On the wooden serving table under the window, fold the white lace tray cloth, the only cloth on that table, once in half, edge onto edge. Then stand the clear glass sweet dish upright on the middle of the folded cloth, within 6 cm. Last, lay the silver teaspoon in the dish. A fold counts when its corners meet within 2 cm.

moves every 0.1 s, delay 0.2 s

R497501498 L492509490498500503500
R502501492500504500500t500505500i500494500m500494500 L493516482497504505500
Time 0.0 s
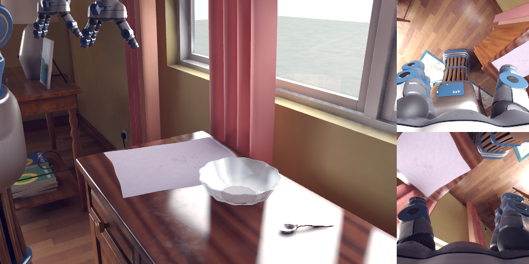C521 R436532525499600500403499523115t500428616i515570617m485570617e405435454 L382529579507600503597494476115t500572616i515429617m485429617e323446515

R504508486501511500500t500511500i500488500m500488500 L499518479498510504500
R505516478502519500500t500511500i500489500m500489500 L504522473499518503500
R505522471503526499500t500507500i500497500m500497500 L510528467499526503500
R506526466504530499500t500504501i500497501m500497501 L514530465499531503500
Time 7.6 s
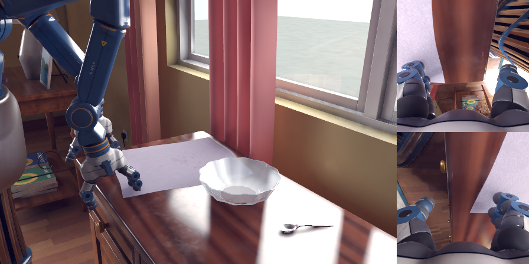C521 R446615458520598508583479552092t500442616i515557617m485557617e453487444 L421612513494600500415495447115t500572616i515429617m485429617e367501505

L498502498
hold
R500503497
hold
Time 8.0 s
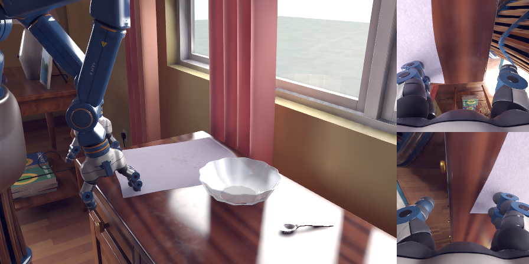C521 R446615458520598508583479552092t500442616i515557617m485557617e453488444 L421612512495600500415496447115t500572616i515429617m485429617e367501505

hold
Li500501501
hold
hold
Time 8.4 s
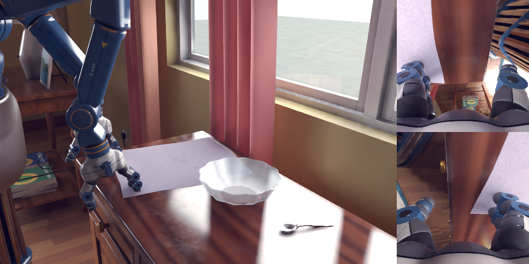C521 R446616458520598508583479552092t500442616i515557617m485557617e453488444 L421612513495600501415496447115t500572616i515429617m485429617e367501505

R501502497
R501503497 L498503498i500502500
hold
L498502498
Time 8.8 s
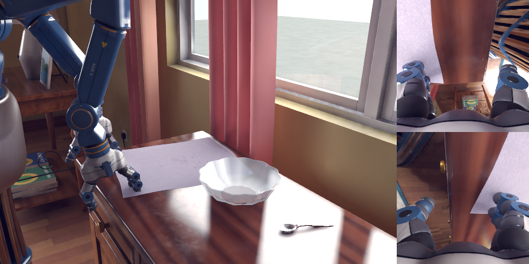C521 R446616458520598508583479552092t500442616i515557617m485557617e453488444 L421612513495600501415496447115t500572616i515429617m485429617e367501505

Li500503501
R500503497 L498502497
hold
hold
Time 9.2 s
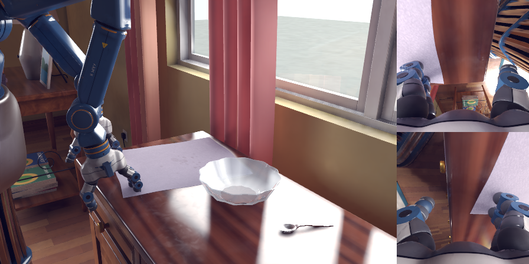C521 R446616458520598508583479552092t500442616i515557617m485557617e453488444 L421612513495600501415496447115t500572616i515428616m485429617e367501505

hold
Li500504502e493524525
Le490528533
Le489531535
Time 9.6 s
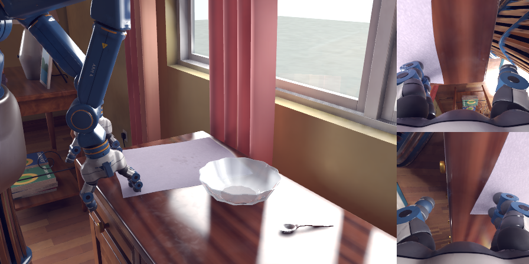C521 R446616458520598508583479552092t500442616i515557617m485557617e453488444 L421612512495600501415496447115t500572616i515428616m485429617e367502506

Le488531533
Li500505502e487534533
Li501505503e487535531
R499503496502500498500t500505500i500494500m500495500 L496504498502500499500t500496500i501507501m500505500e487527526
